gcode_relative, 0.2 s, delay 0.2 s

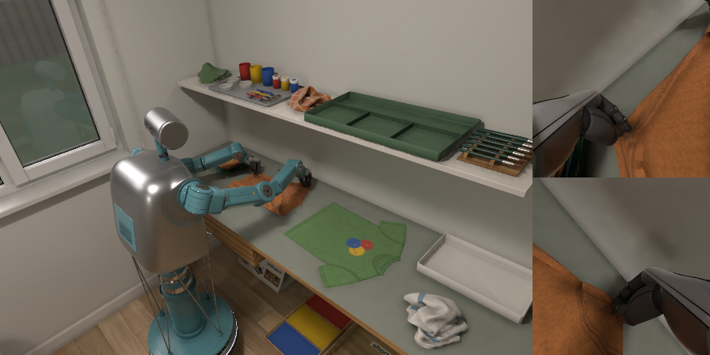R 756 -147 816, 10 2 -99, 97 20 10, 0, tips 16 45 122, 21 55 125, 4 54 125. L 663 150 816, 1 0 -100, -99 -13 -1, 0, tips 13 -53 119, 21 -47 122, 3 -52 123. Base. Camera -424 -1249 1875, 54 66 -52, 73 -68 -9

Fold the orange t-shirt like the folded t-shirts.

T1 G91 G1 X-1.2 Y-0.2 Z8.4
T2 G91 G1 X-0.7 Y0.2 Z8.1
